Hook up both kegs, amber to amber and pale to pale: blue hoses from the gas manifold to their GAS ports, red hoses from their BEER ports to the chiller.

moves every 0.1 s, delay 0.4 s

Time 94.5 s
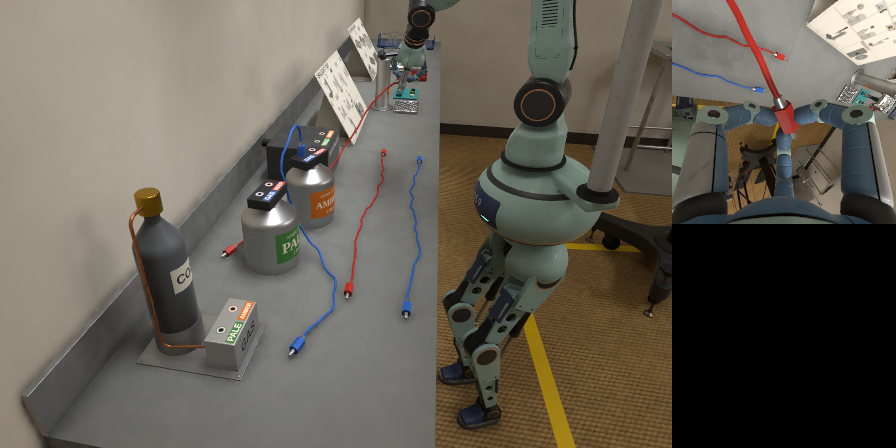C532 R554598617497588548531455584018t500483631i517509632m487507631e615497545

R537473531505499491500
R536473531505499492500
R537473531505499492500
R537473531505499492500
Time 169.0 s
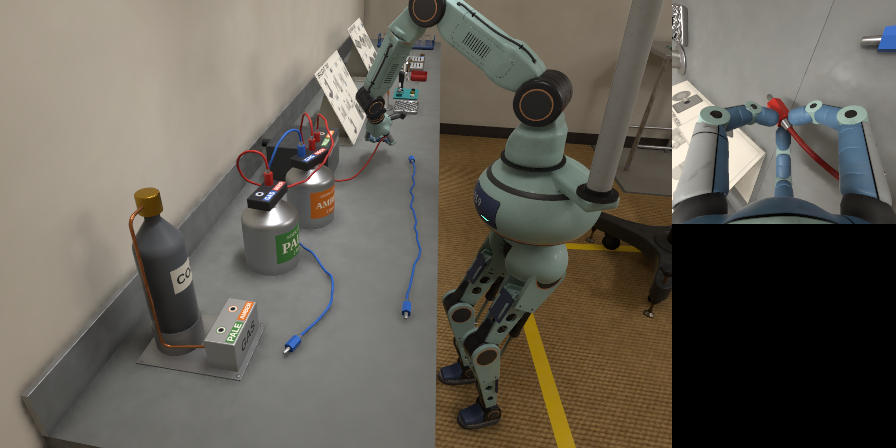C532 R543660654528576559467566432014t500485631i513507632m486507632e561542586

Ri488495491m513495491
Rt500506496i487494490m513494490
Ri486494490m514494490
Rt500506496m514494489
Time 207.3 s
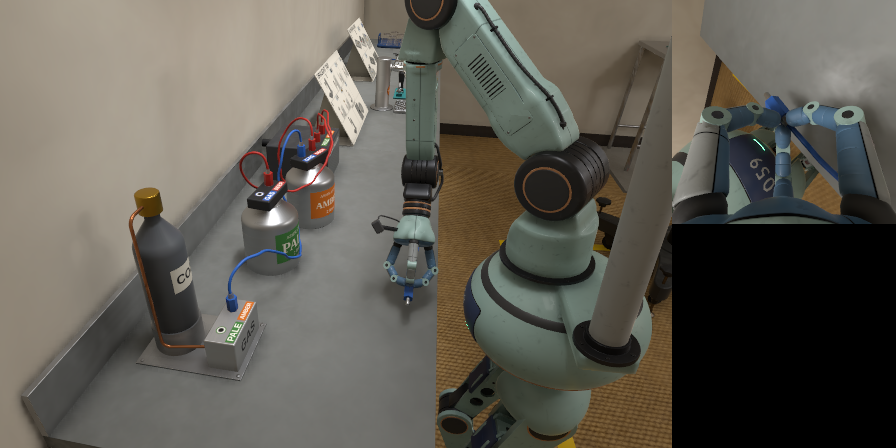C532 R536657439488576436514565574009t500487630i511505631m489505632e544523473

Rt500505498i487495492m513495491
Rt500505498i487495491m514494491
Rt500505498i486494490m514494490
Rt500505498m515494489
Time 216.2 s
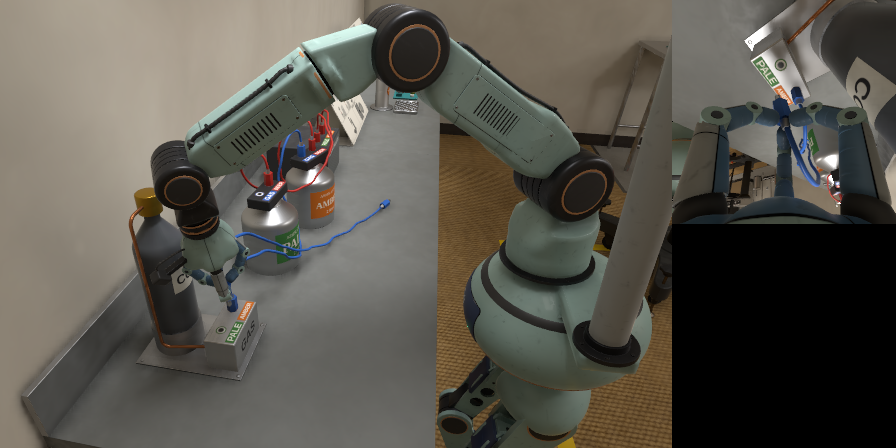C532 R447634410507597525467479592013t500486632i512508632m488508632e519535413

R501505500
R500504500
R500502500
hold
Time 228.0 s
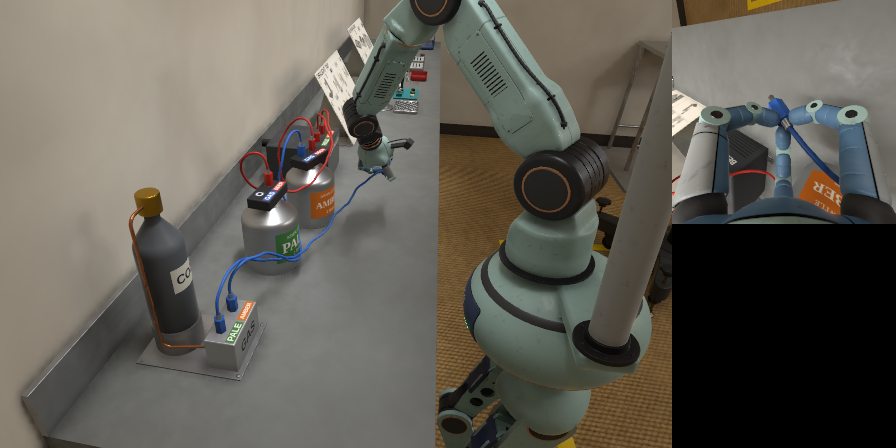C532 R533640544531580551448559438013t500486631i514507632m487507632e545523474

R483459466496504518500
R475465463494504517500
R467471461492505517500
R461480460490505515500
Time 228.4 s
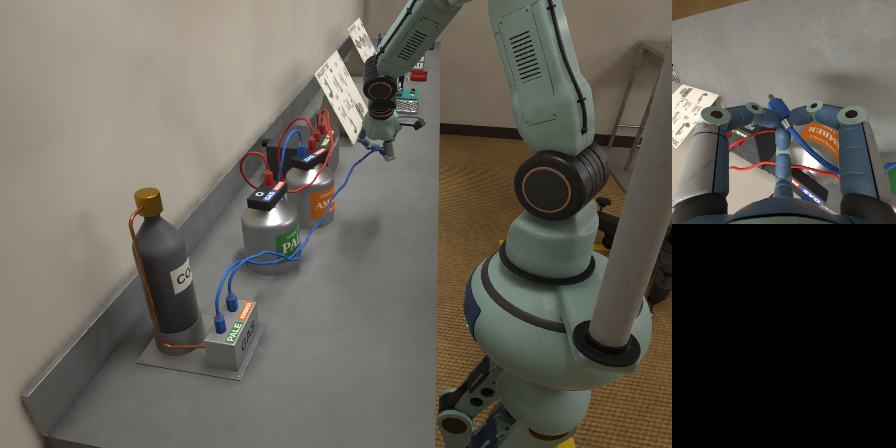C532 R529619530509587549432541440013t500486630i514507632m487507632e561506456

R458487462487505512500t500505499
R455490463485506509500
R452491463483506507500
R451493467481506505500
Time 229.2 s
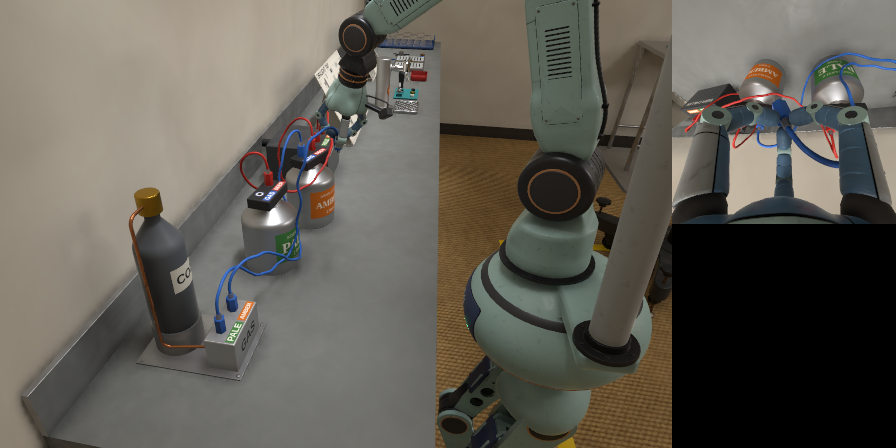C532 R498600497482596523414496449013t500486632i513508632m488508632e572499439

R442506488483505500500
R452514492486504501500
R465520494490503502500
R481520497494502502500
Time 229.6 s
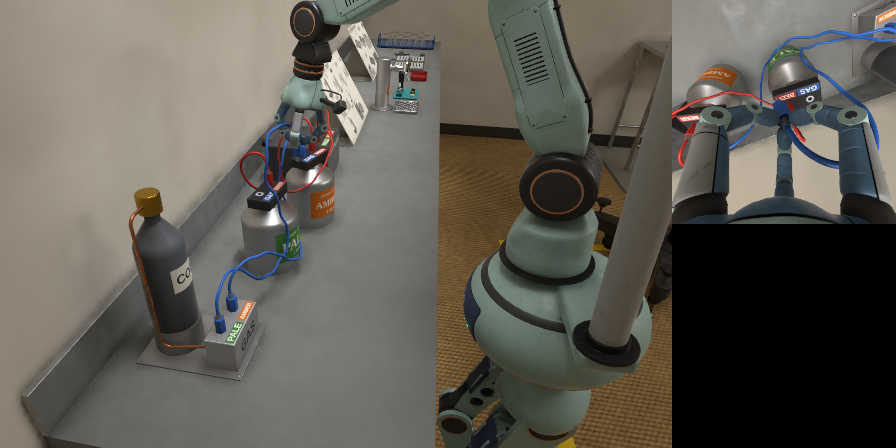C532 R474599486482598498410483461013t500486631i513508632m488508631e557505446

R493518499497502502500
R499513500
R500508500
R500505500
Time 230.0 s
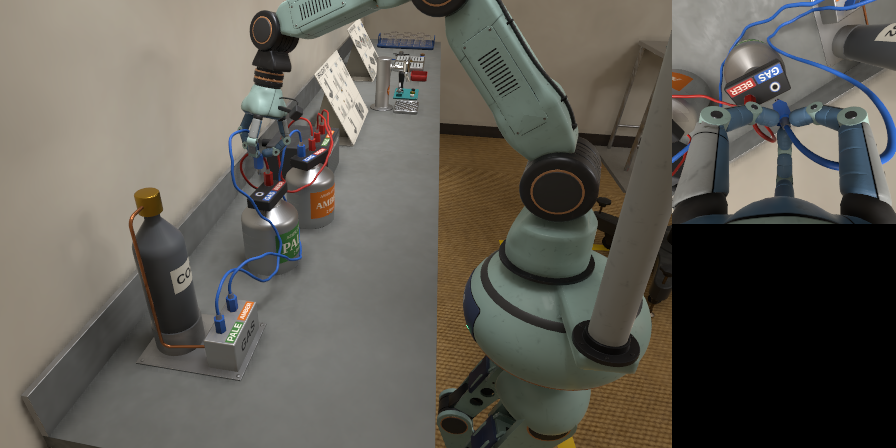C532 R456605483481596482408476469013t500486631i513508632m488508631e540517454

R500504500
hold
hold
hold
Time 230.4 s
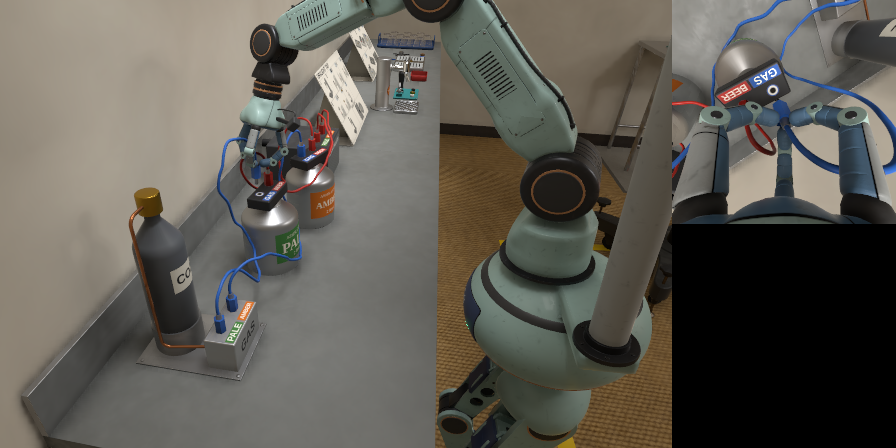C532 R455610483480596480408474471013t500486631i513508632m488508631e538519456

Rm512493490
hold
hold
hold
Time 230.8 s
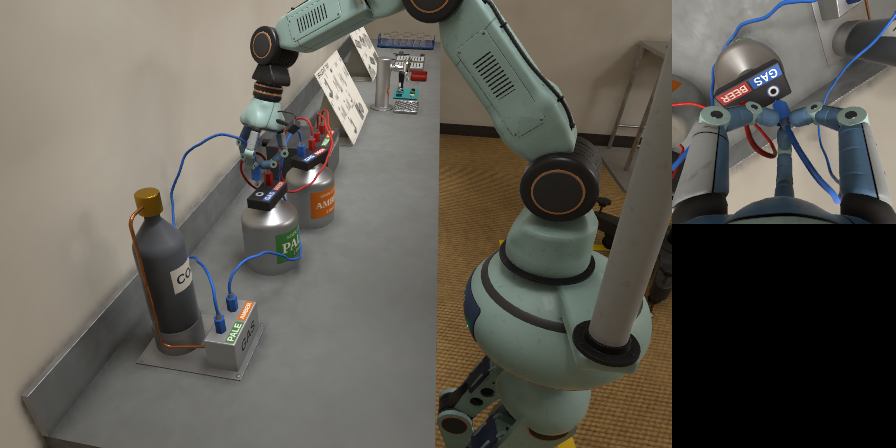C532 R455610483480596480408474471013t500486631i513508632m488508631e538520456

R501502498502500499500
R502505496504500498500
R502505495505500499500
R502504497505500499500
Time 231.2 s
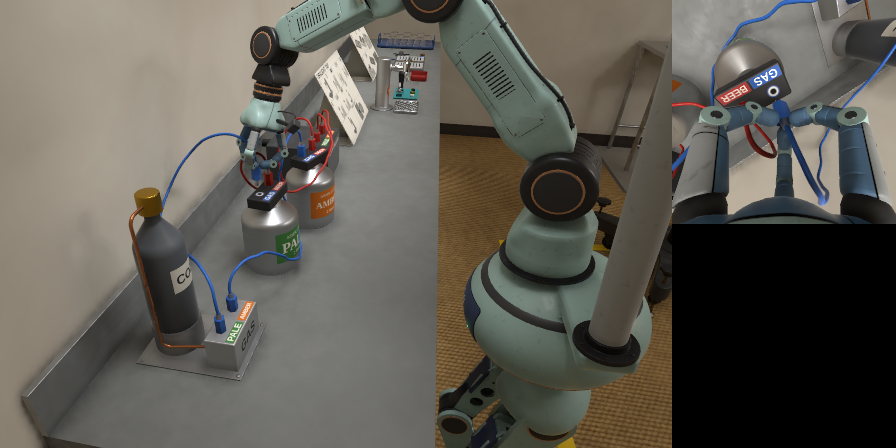C532 R455610483480596480408474471013t500485631i512508632m488508631e538520456

R501503498503500499500
R501503499501500499500
R500503500
R500502500
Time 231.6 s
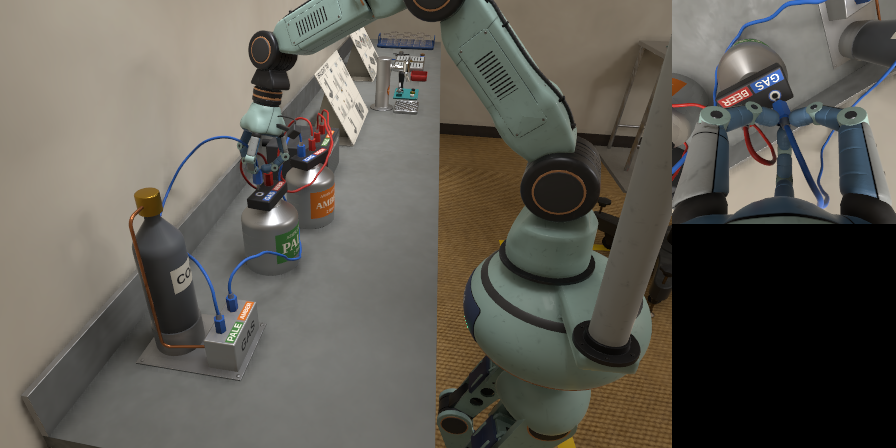C532 R456612481481597486407478469013t500485631i512508632m488508631e538519454

hold
hold
R500501500
R500502500501500500500
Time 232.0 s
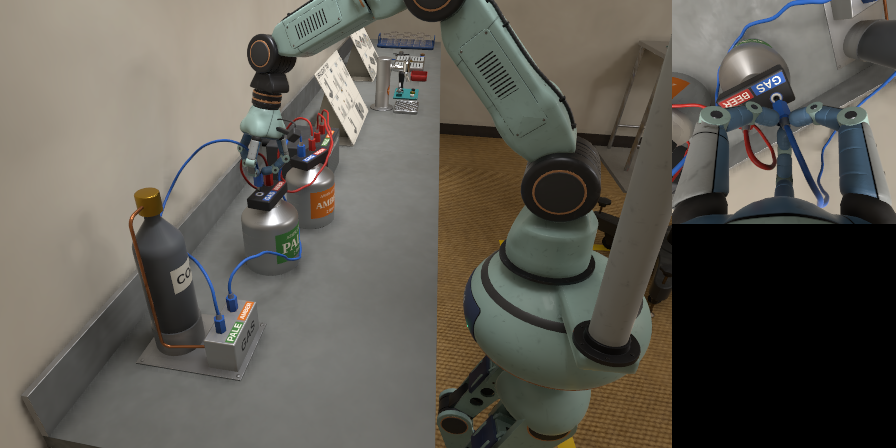C532 R456614481483598488407479469013t500485631i512508632m488508631e538519453

R500504500
R500505500501500501500t500507495i487493489m512493491
R500506500
R500505500
R500505500
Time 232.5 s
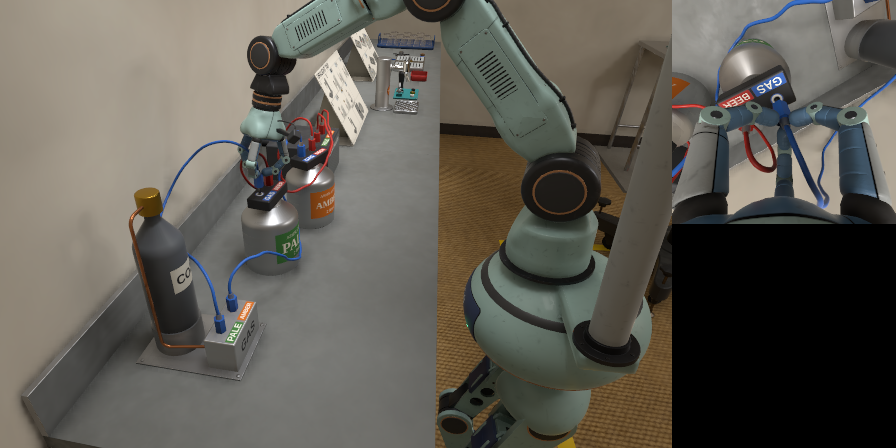C532 R456614481483598488407480469013t500485631i512508632m488508631e537519453

R500506500
R500508500
R500509500
R500508500t500509495i487492491m513492491
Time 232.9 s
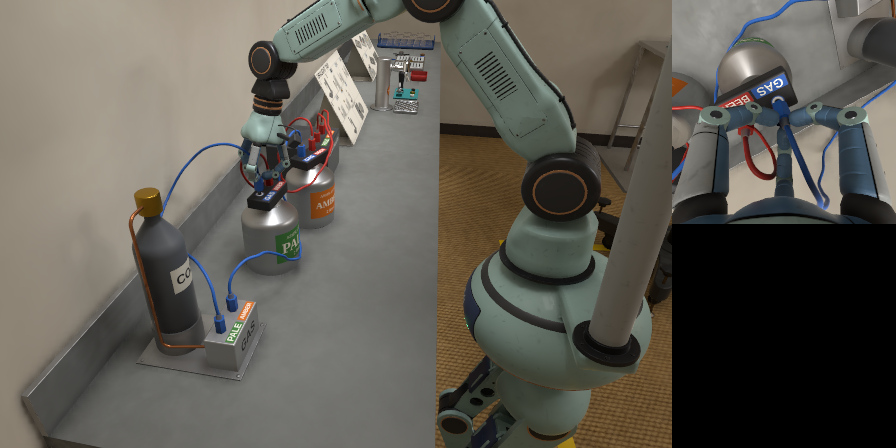C532 R456616481482598489407479469013t500485631i512508632m488508631e537519453

R501510499
R501511499
R500513499
R500514500
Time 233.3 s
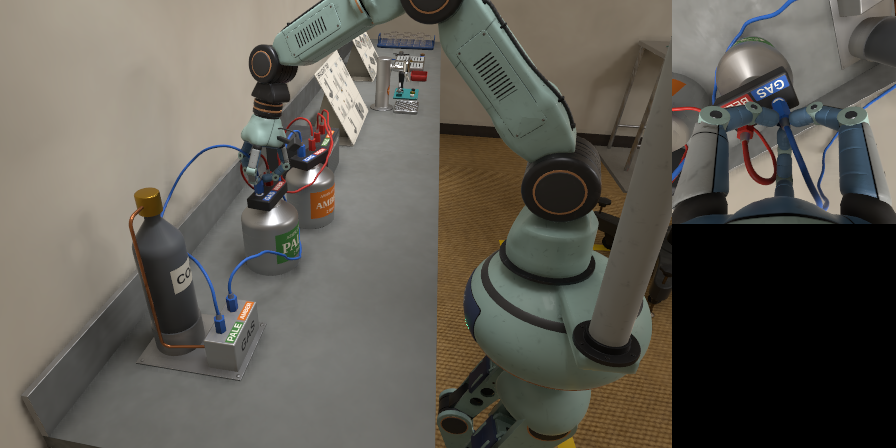C532 R456618481481598489407479469013t500485631i512508631m488508631e536520454

R500512500
hold
hold
hold
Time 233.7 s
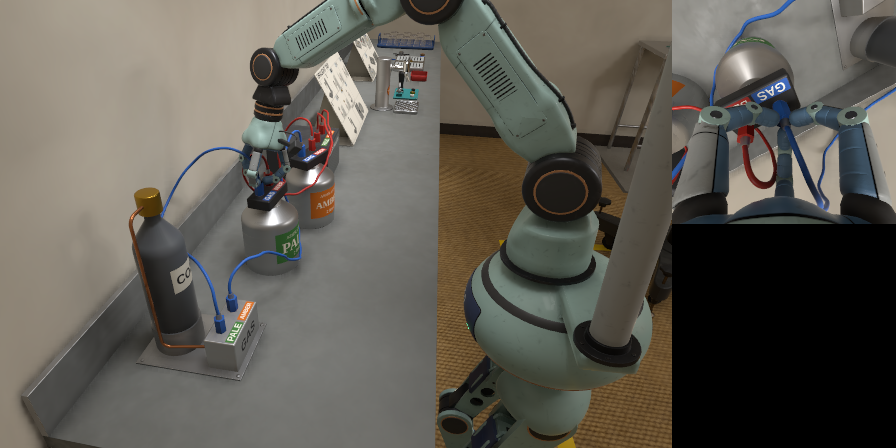C532 R456620481481598489407479469013t500486631i513508631m488508631e536520454

hold
R500504500t500508496i488492492m512492492
R500498501500500500500t500503499i494495496m506495497
R500496501501500501500t500497501i502500500m498500500
R500495501t500494501i505502500m494502501
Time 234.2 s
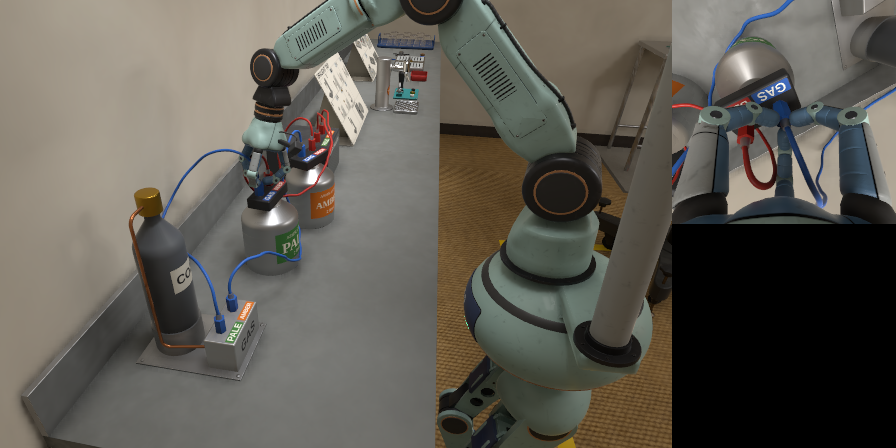C532 R456620481481598489408478469013t500486631i513508631m488508631e536520454

R501493501t500494501i506503500m493503501
R501494501
R503494501i502501501m498501501
R506491502
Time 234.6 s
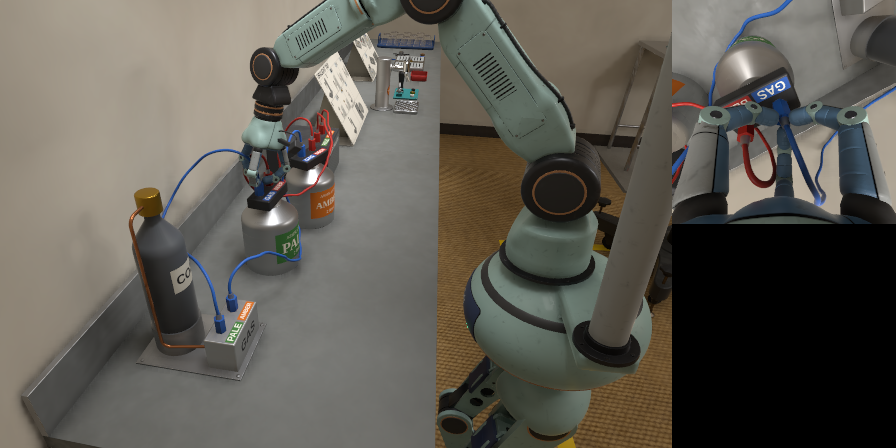C532 R456619481480598490408478469014t500485632i513507632m488507631e537520453

R511479503
R515466504500500501500
R521455504503501506500
R527450503507501511500
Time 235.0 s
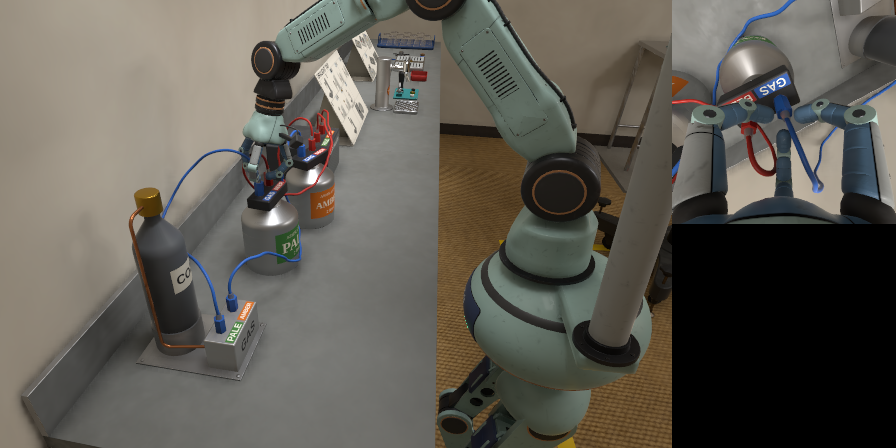C532 R457616482480598490408478469026t500479633i518510632m482510633e538518453

R537453498510502516500
R544461492510502517500
R550474486508502513500
R549487483506501507500
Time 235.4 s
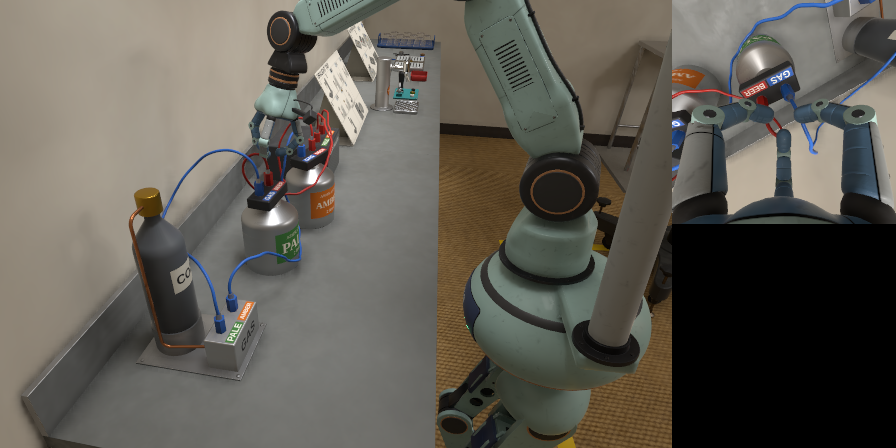C532 R464600484474596493409473469025t500479633i518510633m482510633e548511450

R540495485504501503500
R530498489502500502500
R521499492501500501500
R514500494
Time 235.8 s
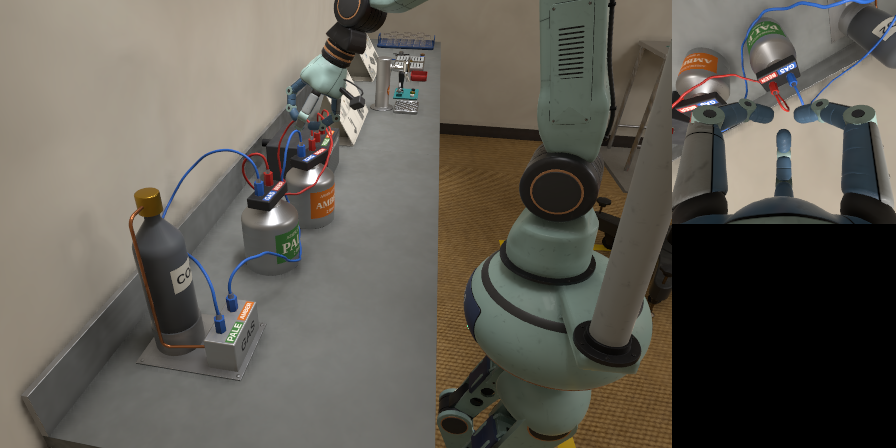C532 R486585479452588508416457466025t500479633i518510633m482510633e583497432

R509501497
R506500498500500500500
R504500499
R503500499
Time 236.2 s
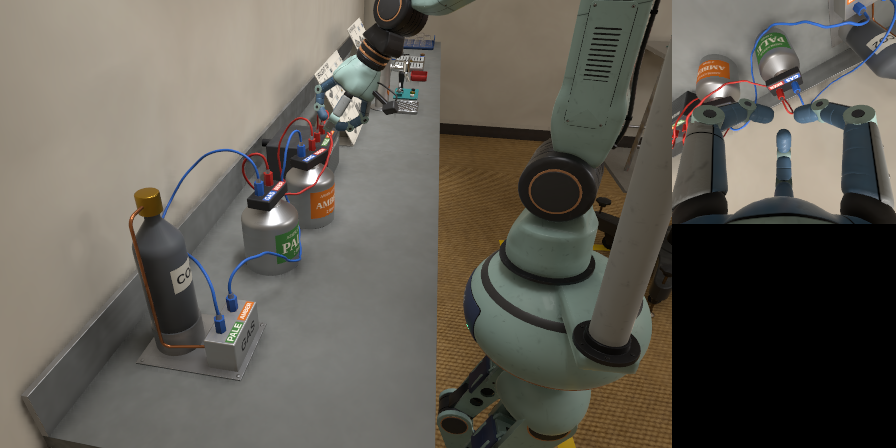C532 R496585475450586510417456465025t500479633i518510633m482510633e592496426

hold
hold
hold
hold
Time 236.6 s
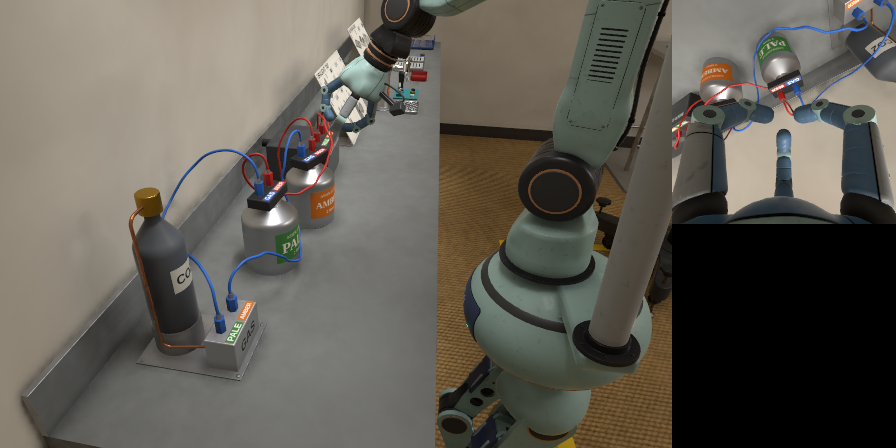C532 R498585474450586510417456465025t500479633i518510633m482510633e595496424

hold
hold
hold
hold
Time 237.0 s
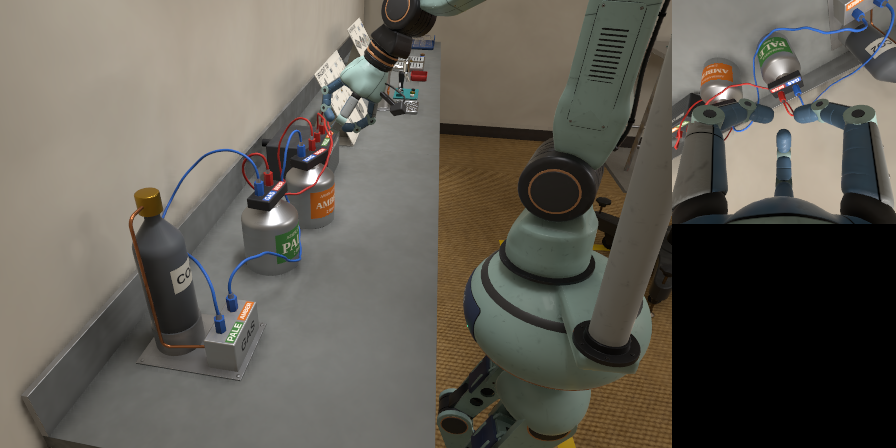C532 R498585474450586510417456465025t500479633i518510633m482510633e595496424

hold
hold
hold
hold
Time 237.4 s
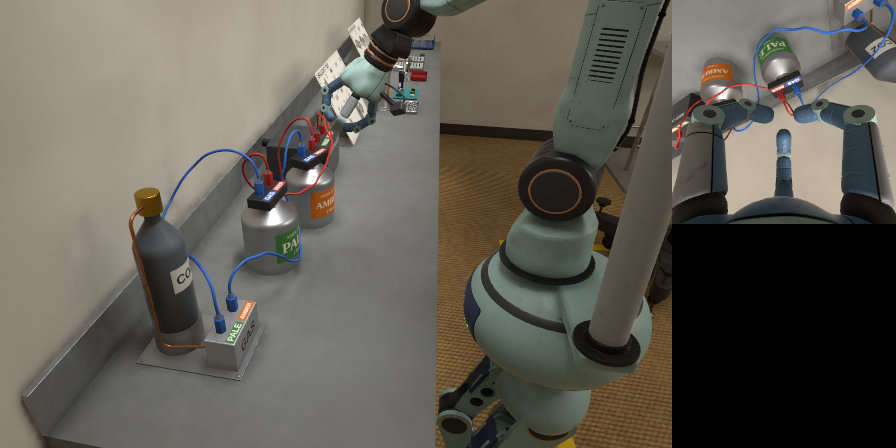C532 R498585474450586510417456465025t500479633i518510633m482510633e595496424

done
